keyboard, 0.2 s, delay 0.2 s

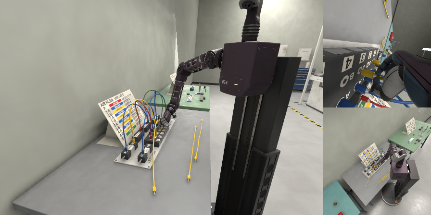R -10 462 1007, -80 56 -21, 25 0 -97, 0, tips 13 32 90, 16 46 92, 5 38 53, -9 36 47, -19 35 43. Base. Camera 541, 1 31 95, 100 -2 0

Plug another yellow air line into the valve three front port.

> d1 f6 s1
